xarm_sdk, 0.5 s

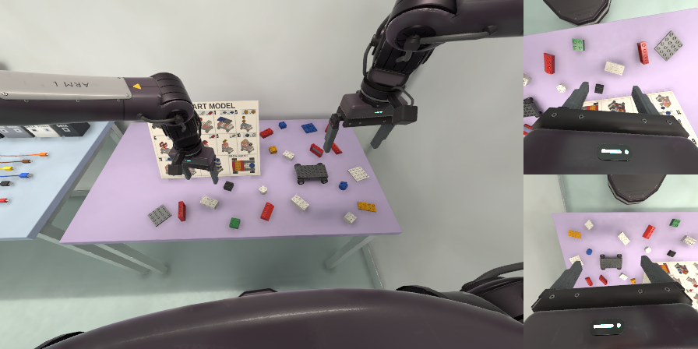R 436 -262 343, 0 0 -100, 0 100 0, 110. L 504 137 179, -1 0 -100, 30 95 0, 80. Base. Camera 130 -9 665, 60 -7 -80, -12 -99 0
right.set_servo_cartesian([436.2, -261.7, 342.8, 179.9, -0.1, -180.0])
right.set_gripper_position(850)
left.set_servo_cartesian([504.3, 137.1, 179.1, 179.9, -0.4, 162.6])
left.set_gripper_position(618)
base.move(0.0, 0.0, 0.0)

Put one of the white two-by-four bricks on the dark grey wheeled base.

right.set_servo_cartesian([436.3, -262.0, 342.5, 180.0, -0.1, -180.0])
left.set_servo_cartesian([508.1, 148.5, 73.6, 179.7, 0.1, 151.7])
